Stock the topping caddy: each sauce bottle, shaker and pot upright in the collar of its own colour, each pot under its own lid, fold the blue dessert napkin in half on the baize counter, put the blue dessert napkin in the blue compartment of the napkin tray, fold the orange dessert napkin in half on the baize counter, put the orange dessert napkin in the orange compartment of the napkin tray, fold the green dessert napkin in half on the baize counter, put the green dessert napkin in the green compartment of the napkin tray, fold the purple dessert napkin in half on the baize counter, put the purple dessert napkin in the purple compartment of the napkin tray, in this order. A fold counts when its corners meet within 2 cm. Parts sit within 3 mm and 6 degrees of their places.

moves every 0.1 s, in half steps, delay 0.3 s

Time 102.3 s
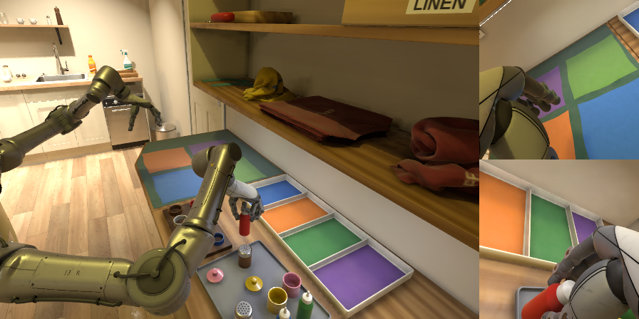C527 R504640423501600500600499505028t515527634i525571635m506572635r489546560e466610339 L400602518500600499423500437104t509510633i525388635m507387635r489387631e309600525

R434500568500496502500t501521494e496474566
R434496570500494502500t500521494e492478569
R434498568500494500500t500521494e488476569
R432496570t500521494e485478573
R430498569500496500500t500521494e481478575
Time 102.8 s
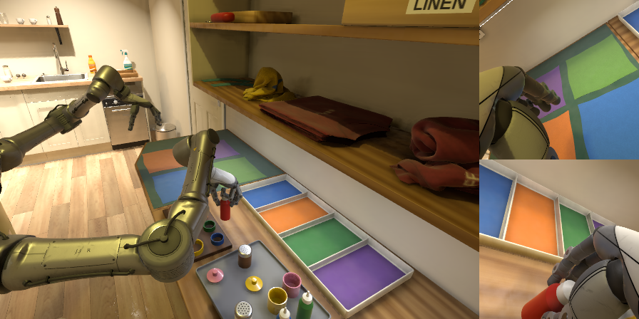C527 R487640441501600499600499509028t515527634i526570635m506572635r489546560e465605354 L399601518500600500423500437104t509510633i525388635m507387635r489387631e308599525

R430496571500494500500t500521494m500490496e479474572
R430498569t500521494 Le506506500
R434498566502496502500t500521494
R440508560502494502500t500521494
R457516545502496500500t500521494
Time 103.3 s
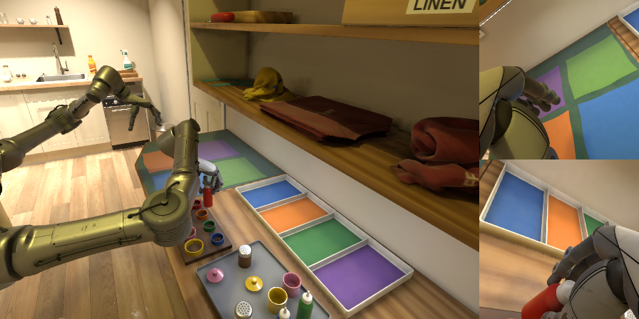C527 R470640460501600499599499514028t515527634i526570635m506572635r489546560e460598373 L400601519501600500423500437104t509510633i525388635m507387635r489387631e308599525

R472532526t500521494
R487534509t500521494
R496528500t500521494
R500514496t500521494
Rt500521494
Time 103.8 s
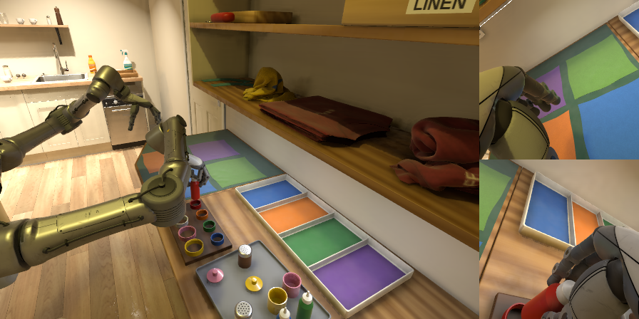C527 R458645472501600499599499516028t515527634i526570635m506572635r489546560e455601384 L399601519501600500423500437104t509510633i525388635m507387635r489387631e309599525

R500498496t500521494
Rt500521494
Rt500521494
Rt500521494
Rt500521494
R502498496t500521494
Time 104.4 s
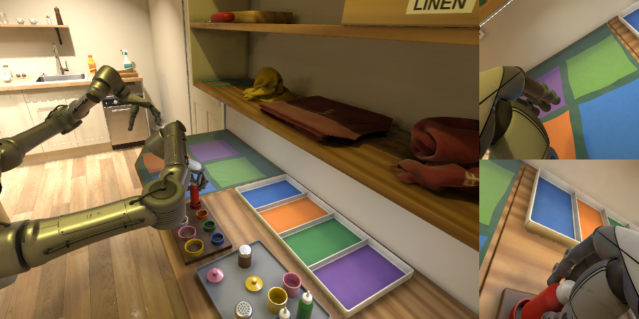C527 R458648472501600499599499516028t515527634i526570635m506572635r489546560e455603384 L399601519501600500423500437104t509510633i525388635m507387635r489387631e309599525

Rt500521494
Rt500521494
R500496496t500521494i497489496
Rt500521494
R498498498t500521494
R498504502t500521495i499489497
R498508504t499521495
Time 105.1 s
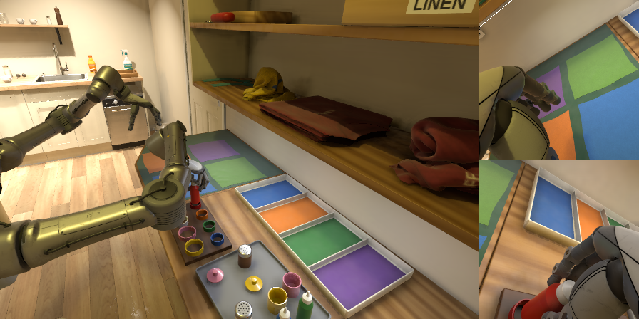C527 R458648472501600499599499516028t515527634i525571635m506572635r489546560e455603384 L399601519501600500423500437104t509510633i525388635m507387635r489387631e309599525

R498508502t499521494
R498510498t499521494
R500510496t499521494
R500510498t499521494
R500508498t499521494i498489497
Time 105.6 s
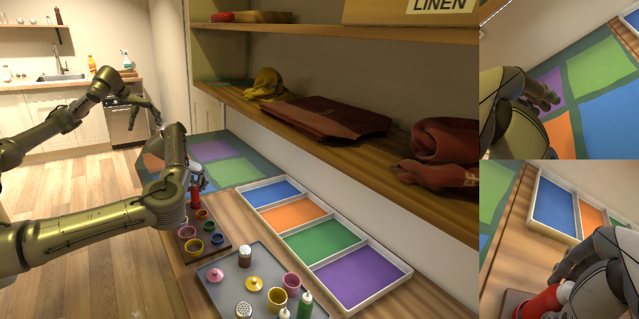C527 R458650473501600499599499516028t515527634i526570635m506572635r489546560e455604384 L399601519501600500423500437104t509510633i525388635m507387635r489387631e309599525

R500510498t499521494
R500510496t499521494m501490497
R500508496t499521494
R500508498t499521494
R500508500t499521494
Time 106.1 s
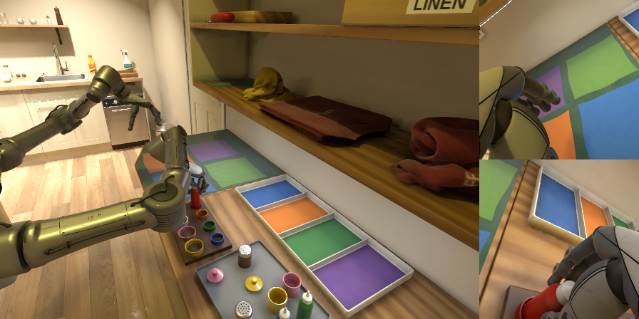C527 R458654473501600499599499516028t515527634i526570635m507572635r489546560e455605384 L399601519501600500423500437104t509510633i525388635m507387635r489387631e309599525

R498506498t499521494
R500506498t499521494
R500498498t499521494
Rt499521494
Rt499521494
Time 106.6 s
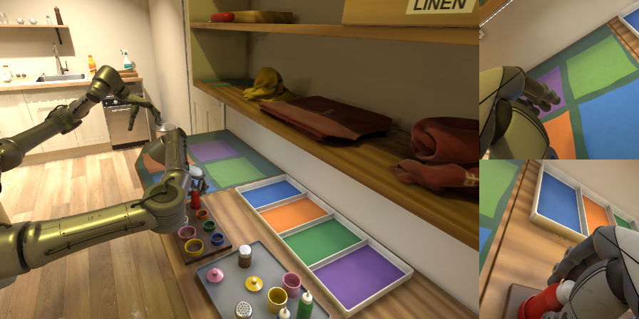C527 R458655473501600499599499516028t515527634i526570635m508572635r489546560e455606384 L399601518501600500423500437104t509510633i525388635m507387635r489387631e309599525

Rt499521494
Rt499521494
Rt499521494
Rt499512497i499494498m499495498
Rt500501500i500499500m500499500
Rt500499500i500501500m500501500
hold
Rt500500499i500501500m500501500
Rt500499500i500501500m500501500
Rt499496500i500505500m500505500
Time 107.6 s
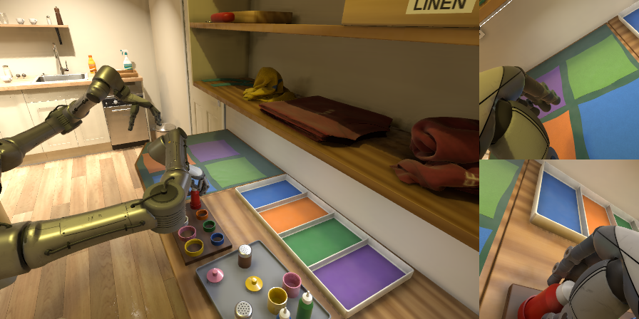C527 R458655473501600499599499516032t514524634i526572635m508574636r489546560e455606385 L399601519501600500423500437104t509510633i525388635m507387635r489387631e309599525

Rt499492500i500510500m500509500r500498505
Rt499491500i500512500m500511500r500497507
Rt498491500i500512500m499510500r500498508
Rt499495500r500499506
Rr500500504
hold
Rr500500501
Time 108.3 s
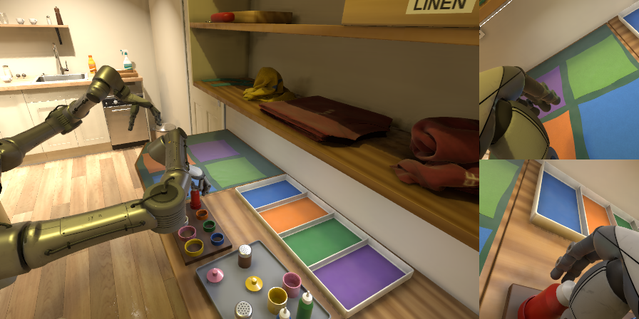C527 R458655473501600499599499516057t513514634i526587636m507587636r489543568e455606385 L399601519501600500423500437104t509510633i525388635m507387635r489387631e309599525

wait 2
R500496496
R500492496
R500482496
R498468496
R498452498
R498440498
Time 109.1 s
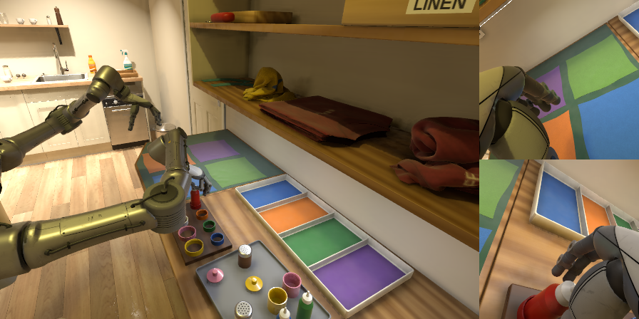C527 R458654473501600499599499516060t512513634i526589636m507588636r489543571e455605384 L399601519501600500423500437104t509510633i525388635m507387635r489387631e309599525

R500434498
R502436496e494456504
R502448498e494454502
R500472498
hold
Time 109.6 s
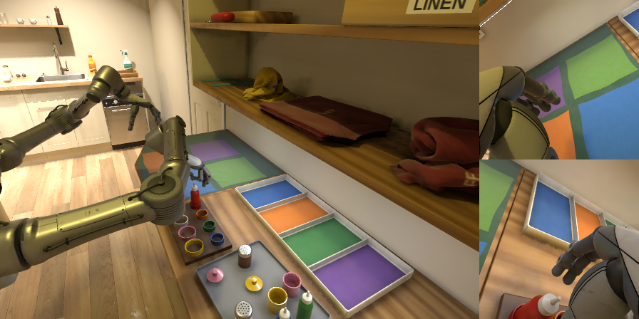C527 R458641473501600499599499516060t512512634i526589636m507588636r489543571e454596385 L399601519501600500423500437104t509510633i525388635m507387635r489387631e309600525

R500500496
hold
R503498490
R515498477
R528498460500502500500
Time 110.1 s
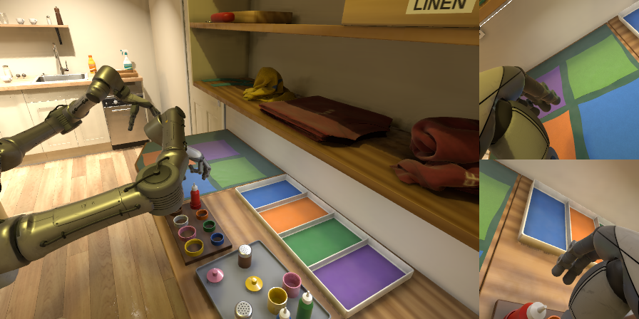C527 R458636473501600499599499516060t512513634i526589636m507588636r489543571e454592385 L399602519501600500423500437104t509510633i525388635m507387635r489387631e309599525

R540498443500506500500
R548498431500506500500
R553498422500506500500
R557496420500506500500
R557496422500508502500
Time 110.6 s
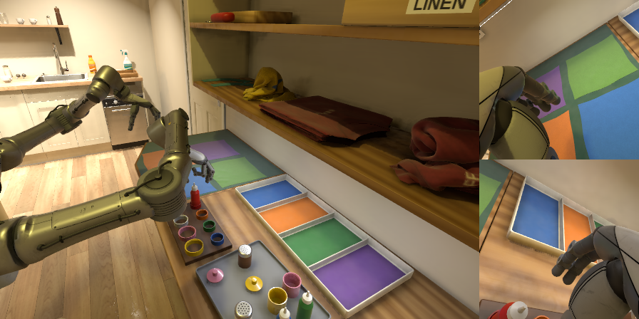C527 R464636464501600499599499514060t512512634i526589636m507588636r489543571e459592374 L399601519501600499423500437104t509510633i525388635m507387635r489387631e309599525

R557498420498508502500
R557498420498506500500e514508429
R557496420500506500500
R559496418500508500500
R561496418500508500500
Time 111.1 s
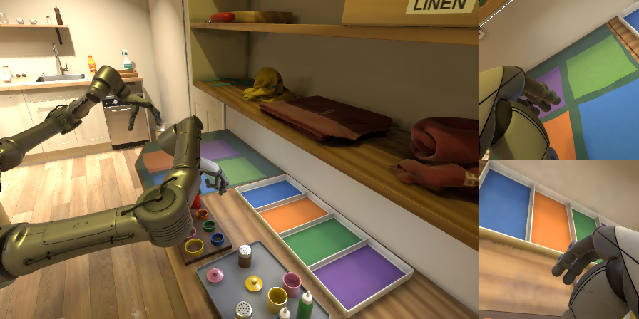C527 R480635444501600499600500508060t512513634i526589636m507588636r489543571e464592354 L399601518501600499423500437104t509510633i525388635m507387635r489387631e309599525

R559496418500506500500
R557498418500506500500
R555500420500508500500
R555500422500508500500
R557498424500506500500
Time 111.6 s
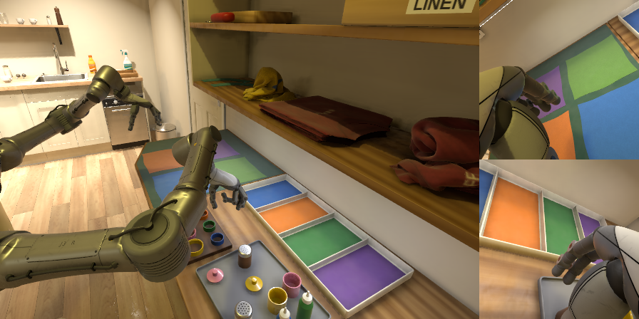C527 R496635423500600500600500502060t512513634i526589636m507588636r489543571e465592334 L400601518501600500423500437104t509510633i525388635m507387635r489387631e309599525

R561498422500506498500
R561498420500508498500
R561498420500508500500
R559496422500508500500
R557494420500506498500
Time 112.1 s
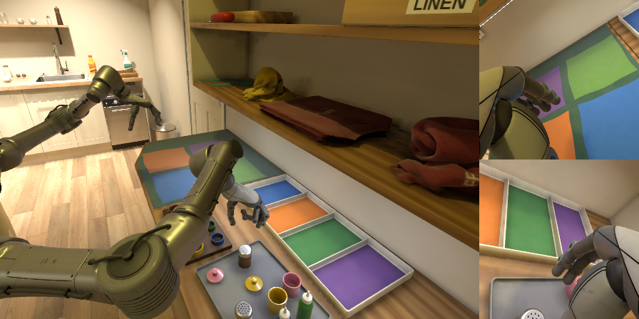C527 R511635403500600500600500496060t512513634i526589636m507588636r489543571e462591318 L400601518501600500423500437104t509510633i525388635m507387635r489387631e309599525

R553494420500506498500
R553496418500506500500
R557498420500508500500
R557498422500508498500
R555498424500506498500
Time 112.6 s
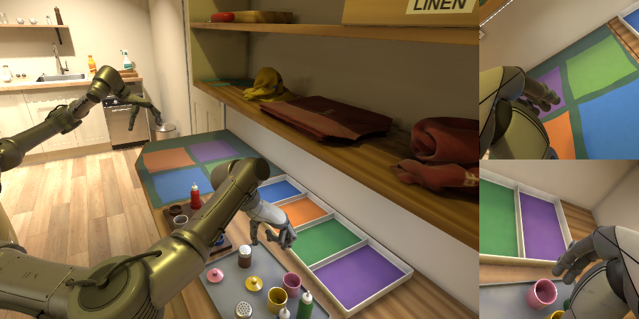C527 R527635382500600499599500490060t512513634i526589636m507588636r489543571e459591307 L400601518501600500423500437104t509510633i525388635m507387635r489387631e309599525

R553502426500506498500
R548514435500506498500
R535538454500506498500
R521566477
R506582494
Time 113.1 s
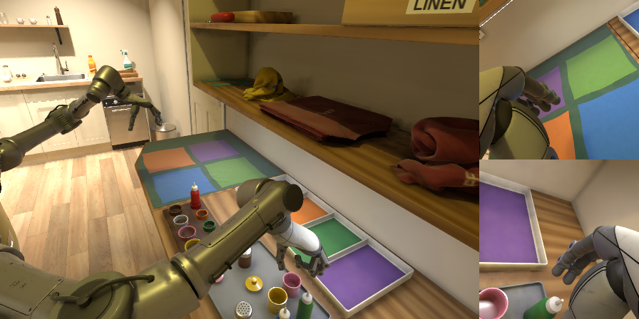C527 R542636362500600500599500484060t512513634i526589636m507588636r489543571e457592302 L400601518501600500423500437104t509510633i525388635m507387635r489387631e309599525

R498578500
R496562502
R496542500
R496524500
R496508502
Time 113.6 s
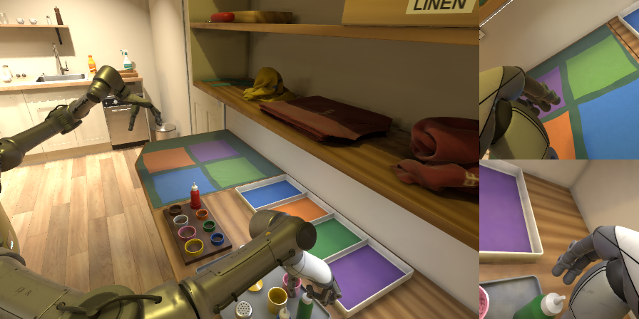C527 R547653358500600499598500482060t512513634i526589636m507588636r489543571e458598302 L400601518500600500423500437104t509510633i525388635m507387635r489387631e309599525

R496500502
hold
hold
hold
hold
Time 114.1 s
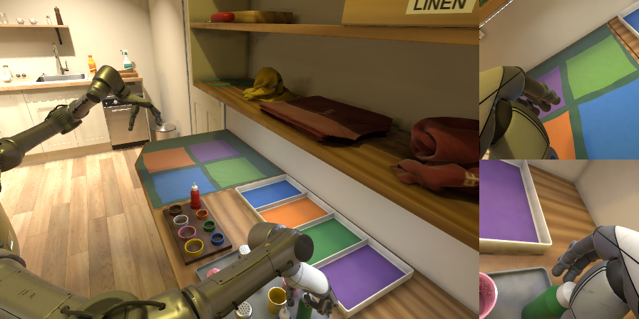C527 R547658358500600500598500482060t512513634i526589636m507588636r489543571e458600302 L400601518500600500423500437104t509510633i525388635m507387635r489387631e309599525

R496496502
R494496504
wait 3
R498496496t500503500i500498500m500497500
R498496494t501505500i500495500m500494500
Rt501505500
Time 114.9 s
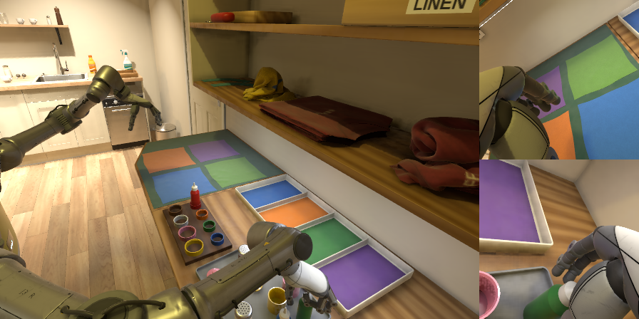C527 R546658359500600500598500482060t512513634i526589636m507588636r489543571e458600302 L400601518500600500423500437104t509510633i525388635m507387635r489387631e309599525

Rt501504500i500495500m500494500
Rt501504500i500495500m500494500
Rt501504500i500495500m500494500
Rt501504500i500494500m500494500
Rt501504500i500494500m500494500
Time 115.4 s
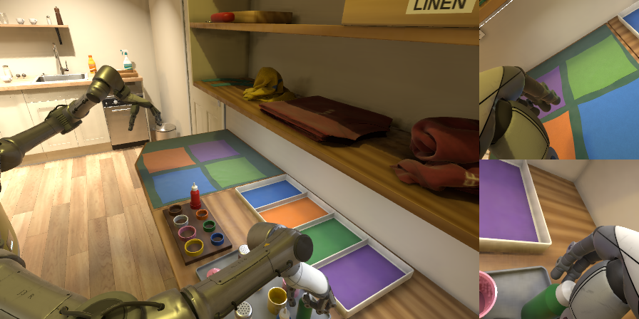C527 R546658358500600500598500482046t513519634i526582636m507580636r489543571e458599301 L400601518500600500423500437104t509510633i525388635m507387635r489387631e309599525

Rt501504500i500494500m500494500
Rt501504500i500494500m500494500
Rt501504500i500494500m500499499
Rt500499500i500494500
Ri499494500
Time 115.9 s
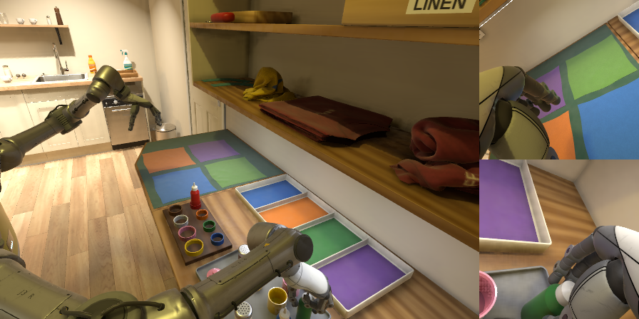C527 R546658358500600500598500482032t514524634i526573636m507572636r489543571e458599301 L400601518500600500423500437104t509510633i525388635m507387635r489387631e309599525

Rt501508499i499496499m500494499
Rt502517497i499495498m500492498r500500497
Rt501514498i499498499m500495499
R496494500t501515497i499495498m500494498r500500497
R496480500t501516496i499493498m500492497r500500497
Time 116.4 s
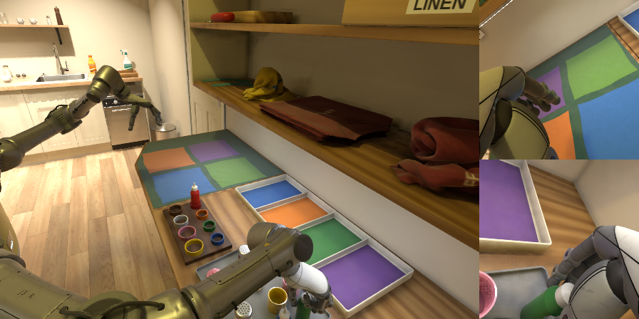C527 R546658358500600500598500482029t514524634i526569636m507570635r489543570e458599301 L400601518500600500423500437104t509510633i525388635m507387635r489387631e309599525

R496462500t501516496r500500497
R496440498t501516496r500500497
R496422500t501518496i498492498m499491497r500501497
R492420506t502520495i498491497m499489496r500501497
R485428519500498500500t502522495i498490497r500501497
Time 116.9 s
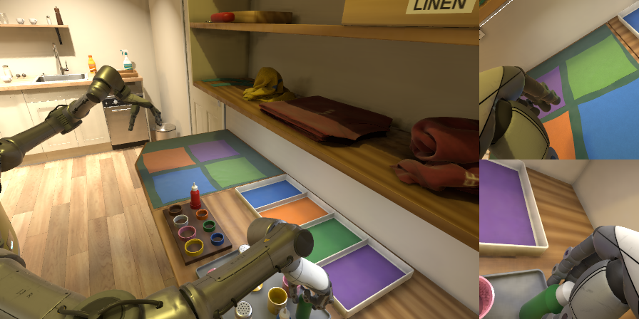C527 R546652358500600500598500482028t514525634i526569636m507571635r489543565e457597301 L400601518500600500423500437104t509510633i525388635m507387635r489387631e309599525

R466452538500494500500t502522495r500501498
R449476553500492500500t502522494
R440490566500492500500t502522494r500502499
R438494572500492500500t501522494
R436498572500492502500t501521494m500489495
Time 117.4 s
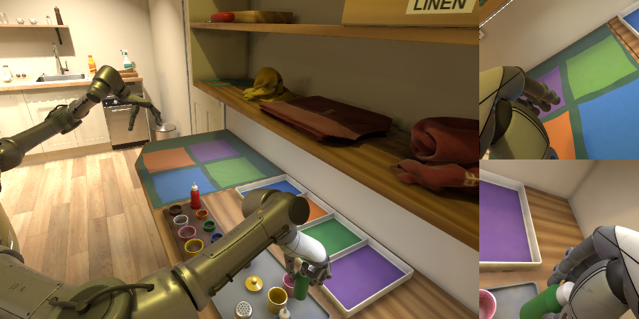C527 R540637365501600500599499485028t514525634i526569635m506570635r489545561e457592302 L400601518500600500423500437104t509510633i525388635m507387635r489387631e309599525

R438498572500490502500t501521494
R438496570500490502500t501521494
R436496570500492500500t501522494m500489496
R434496572500492500500t501522494
R434496570500490502500t501522494
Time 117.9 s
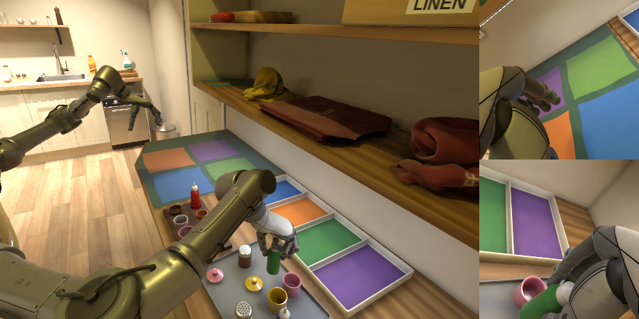C527 R524637383500600500600500493028t514525634i526569635m506570635r489547560e459591306 L400601518500600500423500437104t509510633i525388635m507387635r489387631e309599525

R436498570500490502500t501521494
R436498568500492500500t501521494
R436498570500492500500t501521494
R434498570500492502500t501521494
R436498570500492502500t501521494i499491497
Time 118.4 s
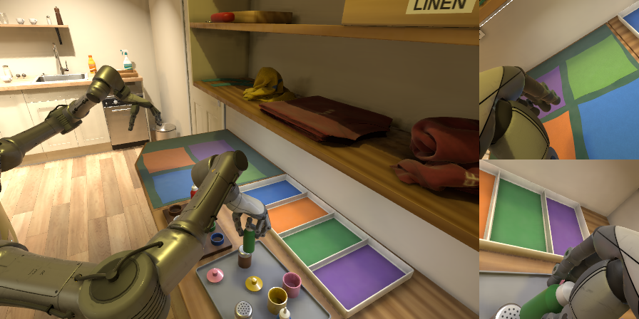C527 R508637402501600500600499500028t514525634i526569635m507570635r489547560e462592316 L400601518500600500423500437104t509510633i525388635m507387635r489387631e309599525

R438500570500490500500t501521494
R438498570500490500500t501521494
R438498568500492500500t501521494
R438498566500492500500t501521494m499488495
R440498566500490502500t501521494
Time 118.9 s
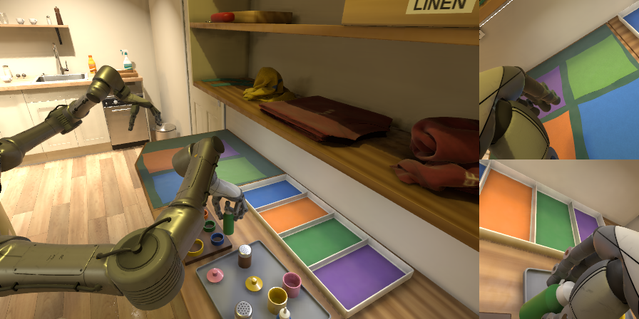C527 R492637420501600500600499508028t514526634i526569635m507570635r489547560e465593330 L400601518500600500423500437104t509510633i525388635m507387635r489387631e309599525

R442504564500490502500t501521494
R448512559500492500500t501521494
R464528538t500521494
R481542519t500521495
R492542505t500521495
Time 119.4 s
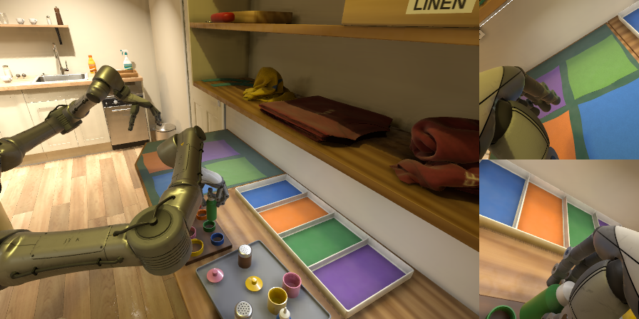C527 R477639437500600499599500516028t514526634i526569635m506570635r489547560e465594347 L399601518501600500423500437104t509510633i525388635m507387635r489387631e309599525

R498530496t500521494
R500514496t500521494
Rt500521494
R498498498t500521495
Rt500521495
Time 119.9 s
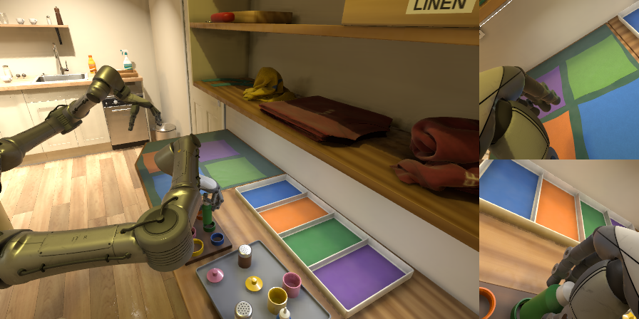C527 R475648440500600499599500516028t514525634i526569635m506570635r489547560e465598350 L400601518501600500423500437104t509510633i525388635m507387635r489387631e309599525

Rt500521494
Rt500521494
R500498498t500521494
R500500496t500521494
Rt500521494
R500498498t500521494
Rt500521494
Rt500521494
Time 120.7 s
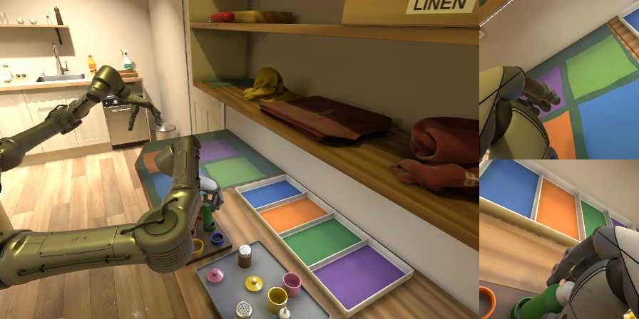C527 R475648439500600499599500516028t514525634i526569635m506570635r489547560e465598349 L399601518501600500423500437104t509510633i525388635m507387635r489387631e309599525

R500498498t500521495
R504500500t500521495
R508502499t500521494m500488495
R506504500t500521494
R502506500t500521494
R500508500t499521494
R498508498t499521494
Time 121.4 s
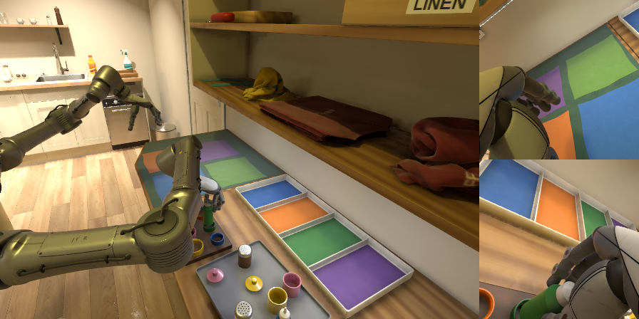C527 R476648440500600499599500516028t514525634i526569635m506570635r489547560e465598349 L399601518501600500423500437104t509510633i525388635m507387635r489387631e309599525

R498508498t499521494
R498508498t499521494
R500508498t499521495
R500508500t499521495
R498508500t499521495
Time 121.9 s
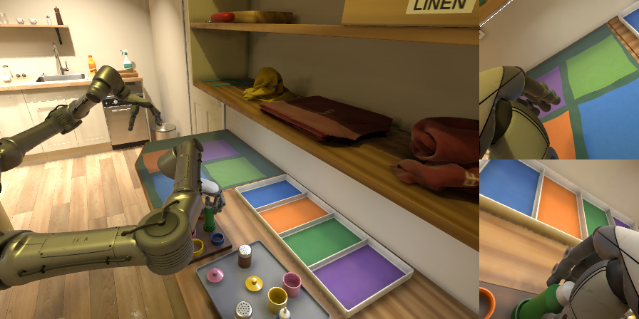C527 R476651440500600499599500516028t514525634i526569635m506570635r489547560e465600349 L399601518501600500423500437104t509510633i525388635m507387635r489387631e309599525

R498508498t499521494
R498508498t499522494
R498508498t499522494
R498508498t499521494
R498508498t499521494
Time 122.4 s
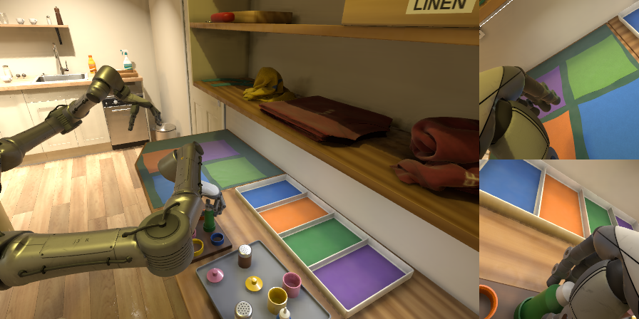C527 R476654440500600499599500516028t514525634i526569635m506570635r489547560e465601350 L399601518501600500423500437104t509510633i525388635m507387635r489387631e309599525

R500508498t499521495
R500496498t499522495i498492498
Rt499521495
R500498498t499522495
Rt499522494
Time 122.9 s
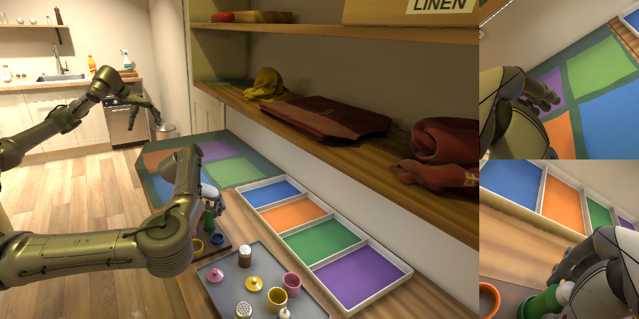C527 R476655440500600500599500516028t514525634i526569635m506570634r489547560e465602350 L399601518501600500423500437104t509510633i525388635m507387635r489387631e309599525

Rt499522494
Rt499522494
Rt499512498i499495499m500493498
Rt500501500i500499500m500499500
Rt500499500i500501500m500501500
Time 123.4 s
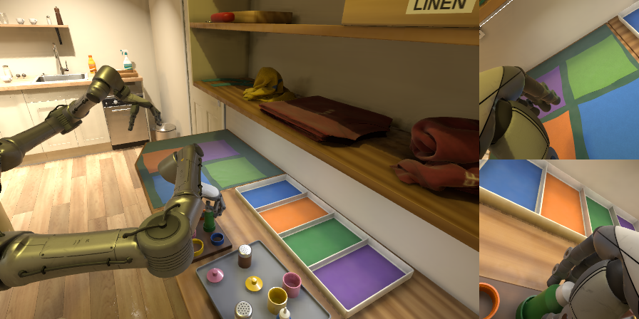C527 R476655440500600499599500516028t514525634i526569635m506570635r489547560e465601350 L399601518501600500423500437104t509510633i525388635m507387635r489387631e309599525

hold
Rt500500499i500501500m500501500
Rt500499500i500501500m500501500
Rt499496500i500505500m500505500
Rt499493500i500511500m500510500r500498505
Rt499492500i500513500m500512500r500499506
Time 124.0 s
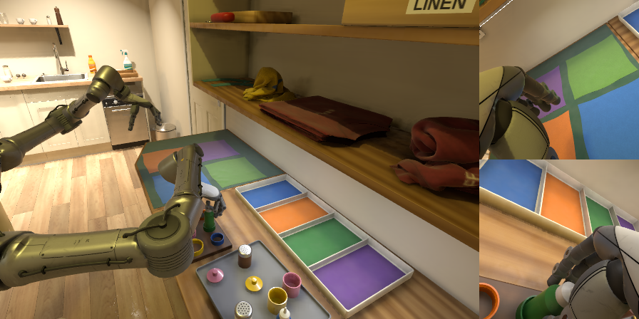C527 R476655440500600499599500516033t514522634i526571636m506572635r489547560e465601350 L399601518501600500423500437104t509510633i525388635m507387635r489387631e309599525

Rt499491500i500513500m500512500r500499506
Rt499495500r500499505
Rt500499500r500498505
hold
hold
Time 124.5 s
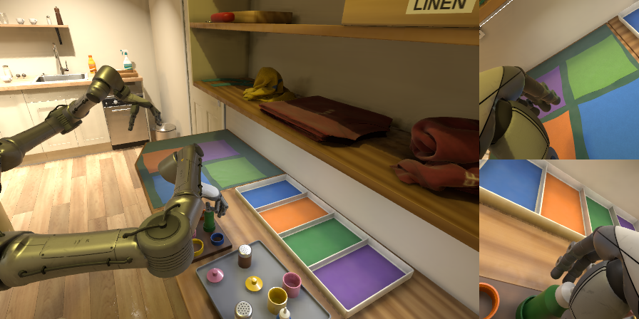C527 R476655440500600499599500516059t512512634i526587636m506587635r489545568e465601350 L399601518501600500423500437104t509510633i525388635m507387635r489387631e309599525

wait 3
R498492498
R498482498
R500466498
R500452498
R500438498
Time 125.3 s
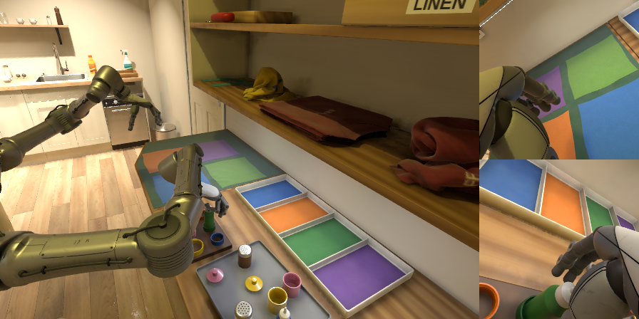C527 R476654440500600499599500516059t512513634i526588636m506588635r489543571e465601350 L400601518501600500423500437104t509510633i525388635m507387635r489387631e309599525

R500434498
R500434498
R500448500
R500472500
hold
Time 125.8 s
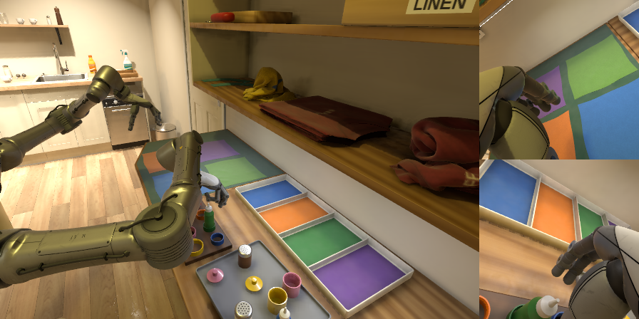C527 R476640440500600500599500516059t512513634i526588636m506588635r489543571e465593350 L399601518501600500423500437104t509510633i525388635m507387635r489387631e309599525

hold
R498498498
R498498496t500501500i500499500m501499500
R507498484
R516500467500504500500
